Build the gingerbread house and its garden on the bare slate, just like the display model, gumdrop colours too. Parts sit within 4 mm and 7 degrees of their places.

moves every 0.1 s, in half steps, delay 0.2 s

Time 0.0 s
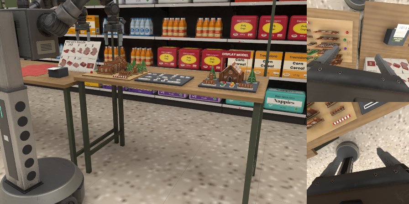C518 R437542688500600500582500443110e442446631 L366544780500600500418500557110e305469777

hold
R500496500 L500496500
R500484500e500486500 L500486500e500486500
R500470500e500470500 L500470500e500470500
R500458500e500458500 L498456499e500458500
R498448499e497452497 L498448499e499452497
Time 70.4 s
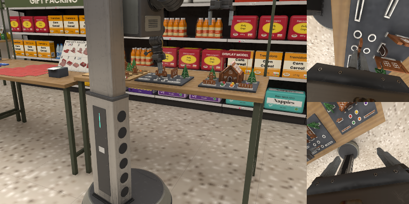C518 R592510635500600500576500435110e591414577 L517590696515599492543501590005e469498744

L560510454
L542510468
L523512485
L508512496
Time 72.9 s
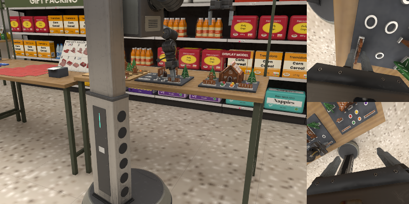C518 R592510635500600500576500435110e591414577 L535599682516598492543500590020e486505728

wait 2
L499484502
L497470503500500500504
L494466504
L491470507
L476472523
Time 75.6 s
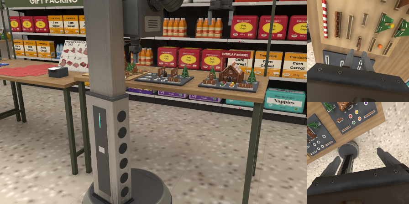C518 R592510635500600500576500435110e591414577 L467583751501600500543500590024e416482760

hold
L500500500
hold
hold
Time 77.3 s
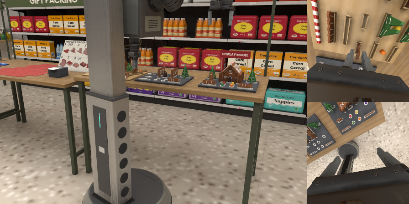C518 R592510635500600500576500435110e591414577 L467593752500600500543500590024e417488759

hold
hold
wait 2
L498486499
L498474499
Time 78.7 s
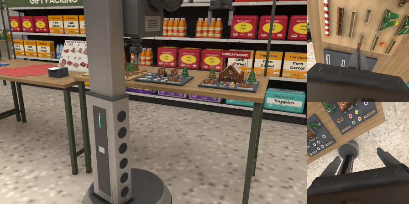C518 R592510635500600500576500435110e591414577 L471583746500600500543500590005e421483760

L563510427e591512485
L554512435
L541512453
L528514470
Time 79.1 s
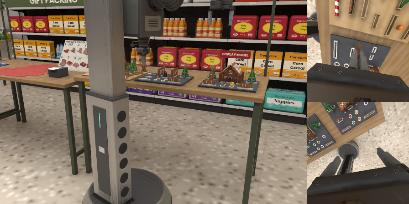C518 R593510635500600500576500435110e591414577 L485583730500600500543500590005e440485758

L514516486
L503514497
hold
hold
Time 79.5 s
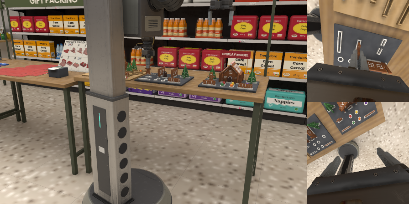C518 R592510635500600500576500435110e591414577 L492586723500600500543500590005e449489755

L500500500
hold
hold
L500502500
L499506502
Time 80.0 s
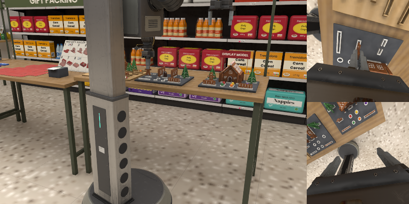C518 R592510635500600500576500435110e591414577 L492587723500600500543500590005e449489755

L499510502
L500512500
L500512500
L500512500
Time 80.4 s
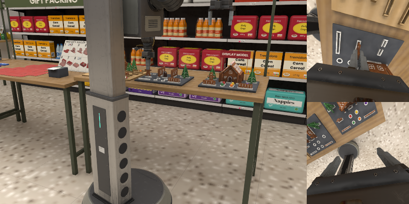C518 R592510635500600500576500435110e591414577 L492589723500600500543500590005e449490755

L500510500
L500508500
L500506500
hold
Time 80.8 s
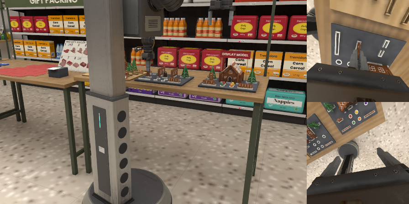C518 R592510635500600500576500435110e591414577 L492591723500600500543500590005e449492755

hold
L500500500500498500515
hold
hold
hold
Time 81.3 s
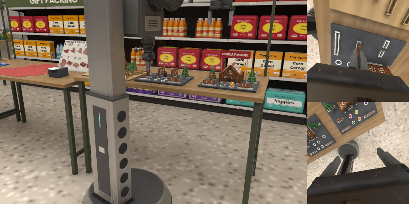C518 R592510635500600500576500435110e591414577 L492592723500600500543500591005e449493754

hold
hold
L498484499
L500470500500502500504
L500462500
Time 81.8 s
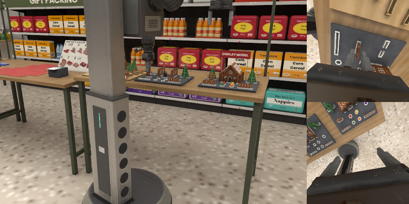C518 R592510635500600500576500435110e591414577 L492592723500600500542500591020e449493754

L497464501
L489470513
L479480528
L462486552
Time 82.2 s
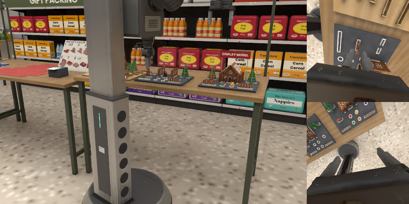C518 R592510635500600500576500435110e591414577 L491584724500600500543500590024e448488755

L446488572e423474518
L435492583
L432496586
L434498586
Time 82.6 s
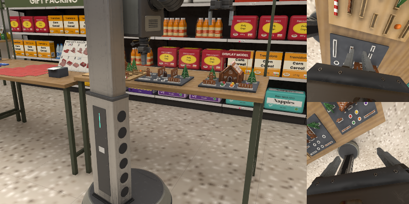C518 R593510635500600500576500435110e591414577 L483581735500600500543500590024e437484758

L436496587
L433496588
L433496590e429484495
L437498583
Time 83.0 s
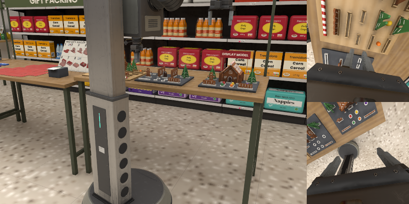C518 R592510635500600500576500435110e591414577 L469580754500600500543500590024e419481760

L446500576
L458504557
L470508540
L485512522
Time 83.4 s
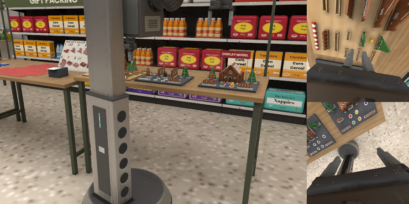C518 R592510635500600500576500435110e591414577 L457580770500600500543500590024e407479759

L497514508
hold
L501504498
hold
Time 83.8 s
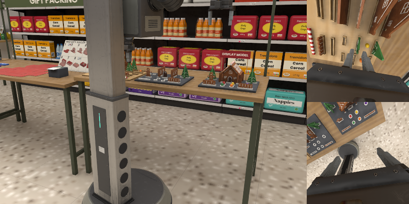C518 R592510635500600500576500435110e591414577 L454583774500600500543500590024e405481759

hold
L500498500
hold
hold
L500498500
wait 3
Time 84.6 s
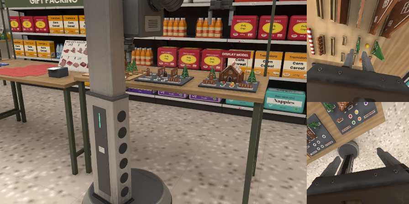C518 R592510635500600500576500435110e591414577 L454583774500600500543500590024e405481759

L500512500
L500524500
L500532500
L500536500
L498532499
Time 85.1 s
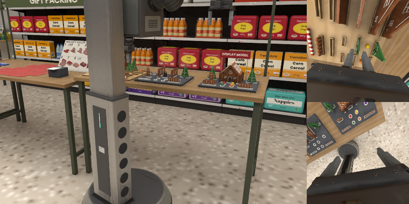C518 R592510635500600500576500435110e591414577 L454585774500600500543500590024e406482759

L500524500
L500512500
hold
hold
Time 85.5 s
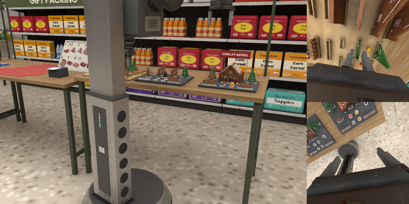C518 R592510635500600500576500435110e591414577 L454591774500600500543500590024e407486759

L500500500500498500476
hold
L500500500500500500500
hold
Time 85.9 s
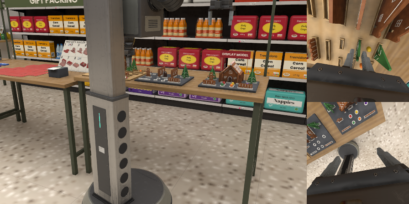C518 R592510635500600500576500435110e591414577 L454592774500600500543500591016e407486759

hold
hold
L500484500e499484502
L500470500
L500466500
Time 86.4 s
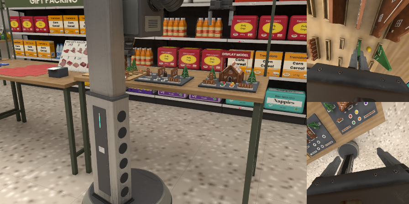C518 R592510635500600500576500435110e591414577 L454592774500600500543500590005e407486759

L503470497
L519472490
L537476475
L563484462
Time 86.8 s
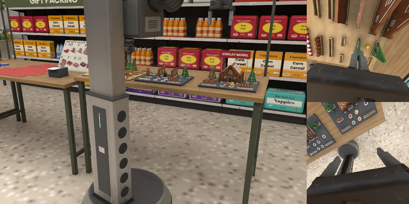C518 R592510635500600500576500435110e591414577 L455585774500600500543500590005e406482759

L585490448
L592496442
L593500438e589504501
L593506438e593506496
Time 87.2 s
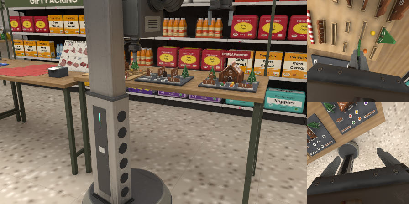C518 R592510635500600500576500435110e591414577 L468582766500600500543500590005e415481760

L592508442e591510491
L586508446
L577506452
L559510462
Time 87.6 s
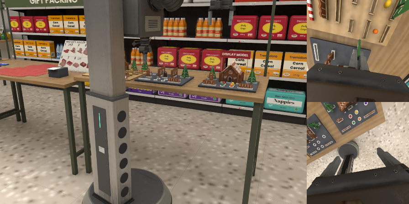C518 R592510635500600500576500435110e591414577 L488583753500600500543500590005e433483759

L539512476
L519512490
L505512498
L498510499
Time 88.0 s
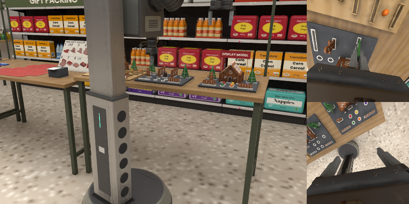C518 R593510635500600500576500435110e591414577 L499585746500600500543500590005e446486756

hold
hold
hold
L500502500
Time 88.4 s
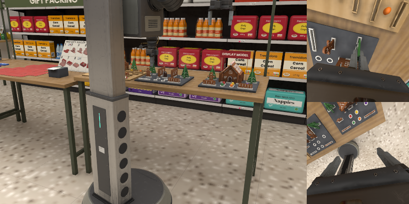C518 R592510635500600500576500435110e591414577 L499587746500600500543500590005e447488756

L497508501
L497512501
L499510502
L499510502
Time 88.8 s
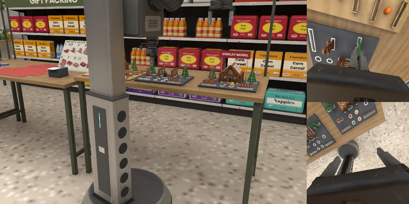C518 R592510635500600500576500435110e591414577 L499588746500600500543500590005e447488756

L499510502
L498510499
L498508499
hold
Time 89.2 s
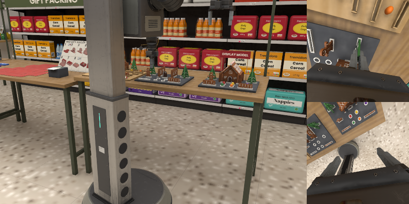C518 R592510635500600500576500435110e591414577 L499590746500600500543500590005e447489756

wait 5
L497502501
hold
hold
L497502501500500500515
hold
hold
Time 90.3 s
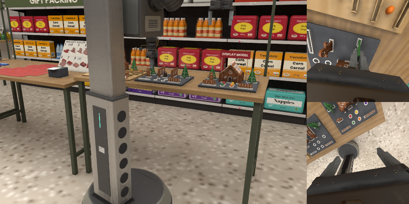C518 R592510635500600500576500435110e591414577 L498591746500600500543500590005e447490755

hold
hold
L503498499
hold
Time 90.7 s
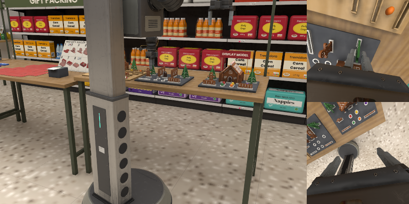C518 R592510635500600500576500435110e591414577 L498591747500600500543500590020e447490756

hold
hold
L500484500
L500468500500500500504
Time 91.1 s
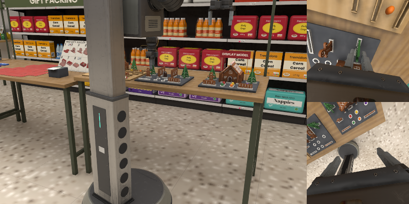C518 R592510635500600500576500435110e591414577 L498591746500600500543500590020e447490755

L500458500
L497460501e492468505
L486466514e485470507
L470474534e469476510
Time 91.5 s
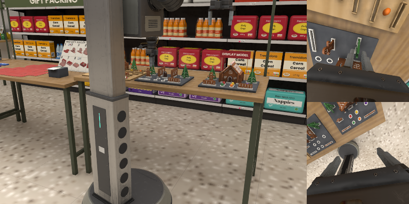C518 R592510635500600500576500435110e591414577 L498586747500600500543500590024e446487756

L453480559e448480513
L441484578e436482512
L431486588e436484512
L429484589e439482509
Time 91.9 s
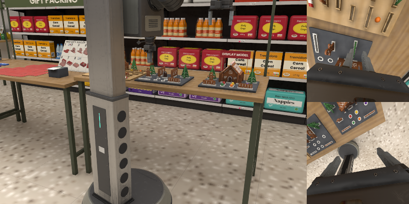C518 R593510635500600500576500435110e591414577 L493580753500600500543500590024e440482758

L426482590
L427486588
L428488584
L433494578
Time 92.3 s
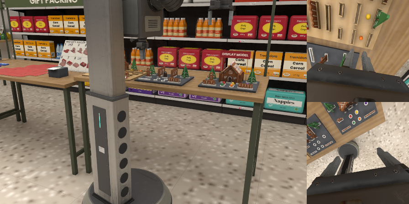C518 R592510635500600500576500435110e591414577 L479577772500600500543500590024e426478760

L442500566
L459506549
L478510526
L492514510
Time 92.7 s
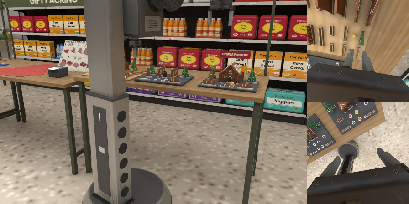C518 R592510635500600500576500435110e591414577 L465575788500600499543500590024e418477760

hold
hold
L500500500
hold
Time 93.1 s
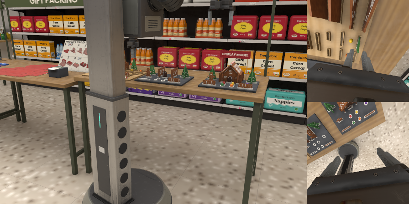C518 R592510635500600500576500435110e591414577 L462578791500600500543500590024e418479760

hold
L500508500
L500516500
L500522500
L501524498e507508498
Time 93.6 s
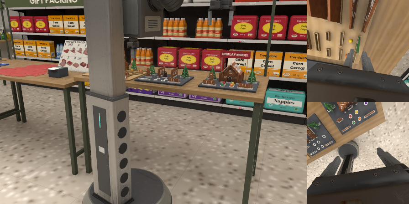C518 R592510635500600500576500435110e591414577 L462579791500600500543500590024e418479760

L501522498
L498516499
L498508499
hold
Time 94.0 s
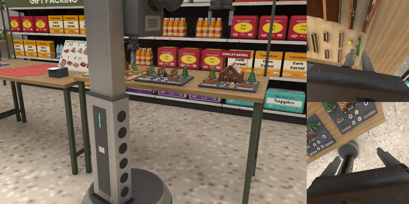C518 R592510635500600500576500435110e591414577 L462584791500600500543500590024e420481760

L500500500
L500500500500500500476
hold
hold
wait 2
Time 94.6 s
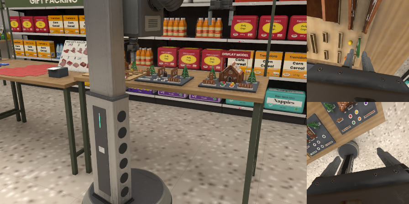C518 R592510635500600500576500435110e591414577 L462584791500600500543500590023e420482760

hold
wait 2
L500484500
L501468498
L501454498500508500500
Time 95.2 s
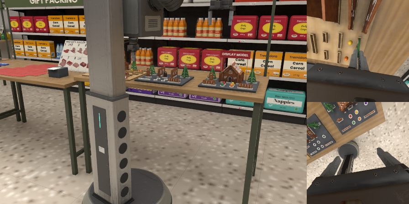C518 R592510635500600500576500435110e591414577 L462584791500600500543500590005e420482760

L501450496500516500500
L509452488500526500500
L519460477500532500500
L526468469500536500500
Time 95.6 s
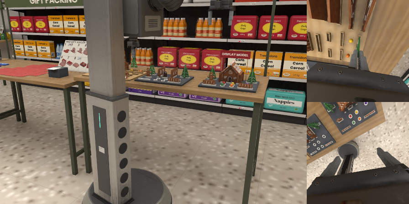C518 R592510635500600500576500435110e591414577 L462576791500600500548500588005e418477760

L532476465500538500500
L534480461500540500500
L532484459500540500500e520478499
L532484459500538500500
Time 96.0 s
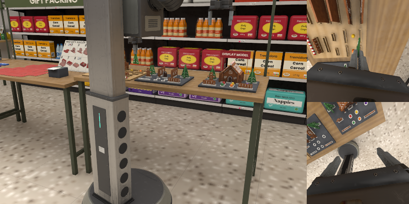C518 R592510635500600500576500435110e591414577 L467569785500600500568499573005e418472760

L535486457500538500500
L536488456498538499500
L537490456498540499500
L537490458500538500500
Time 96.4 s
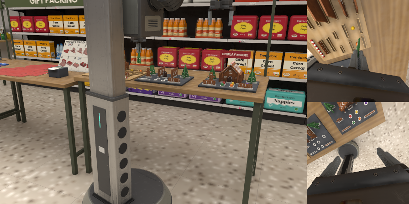C518 R592510635500600500576500435110e591414577 L474566777500600501586499552005e422468760

L535488457500538500500
L536488456500540500500
L536488456500540500500
L537490456500538500500
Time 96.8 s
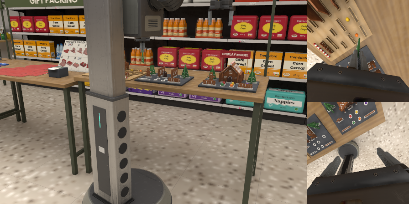C518 R592510635500600500576500435110e591414577 L481564768500600500597499526005e427466759

L537490458500538500500e541484492
L535492457500538500500
L533492457500538500500
L535492457498538499500
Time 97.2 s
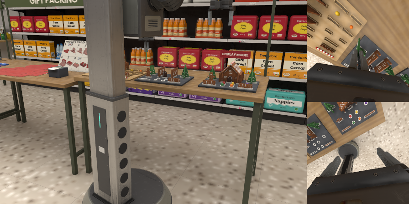C518 R592510635500600500576500435110e591414577 L489561759500600500600500497005e435464758

L534494459498538499500
L527500467500532500500
L520504475500526500500
L509510486500516500500
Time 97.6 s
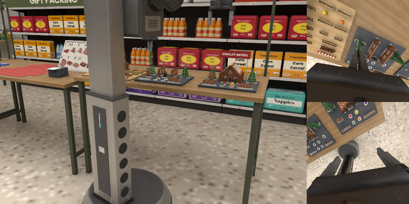C518 R592510635500600500576500435110e591414577 L496560750500600500595499470005e442462757

L502514494500508500500
hold
L499504502
hold
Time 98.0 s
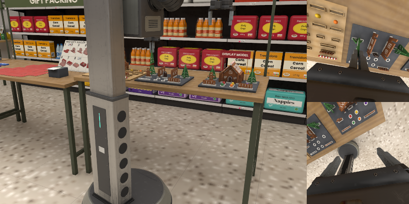C518 R593510635500600500576500435110e591414577 L499562746500600500590500457005e446462756

hold
hold
hold
L500510500
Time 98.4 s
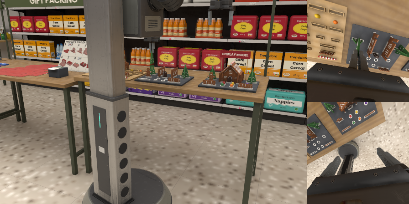C518 R592510635500600500576500435110e591414577 L499562747500600500590500457005e446463756

L500522500
L500534500
L500538500500502500500
L501536498
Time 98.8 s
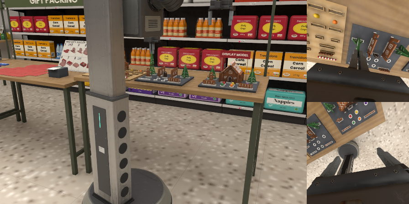C518 R592510635500600500576500435110e591414577 L499564747500600500591500458005e447464756

L500532500e509516499
L500528500
L498524499
L498524499
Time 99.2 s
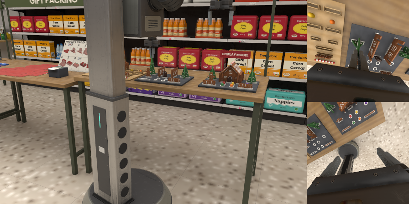C518 R592510635500600500576500435110e591414577 L499572747500600500590500457005e448469756

L500524500
L501528498
L501530498
L500528500
